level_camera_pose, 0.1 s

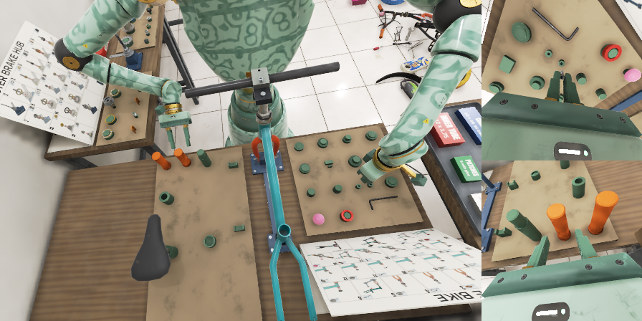R -327 714 425, 9 58 -81, -99 0 -11, 50. L 314 697 249, 0 100 0, -85 0 -52, 9. Base. Camera 787, -11 90 43, 99 13 0
R418678356509558419401500489050 L579674312500600500415500448009 B500500500

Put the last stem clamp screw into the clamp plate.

L578674313500600500414500448000
